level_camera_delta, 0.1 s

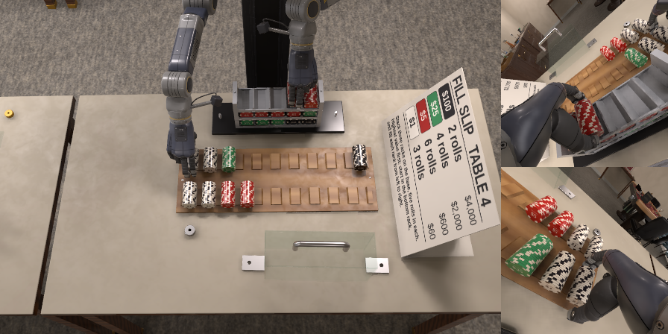R -209 1271 639, 0 100 0, 0 0 -100, 82, tips 15 -2 124, 24 96 125, 6 95 125, -10 40 66, -21 39 59. L 88 1158 786, 0 100 0, 0 0 100, 60, tips 15 -9 125, 23 -85 125, 6 -85 125, -10 -42 56, -22 -42 51. Base. Camera 1303, -3 90 43, 100 3 0

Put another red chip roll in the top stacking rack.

R500500500500500500501t500500500i500500500m500500500r499500500l500500500 L501502500500500500485t501477497i499512499m500511498r500500500l500500500 B500500500
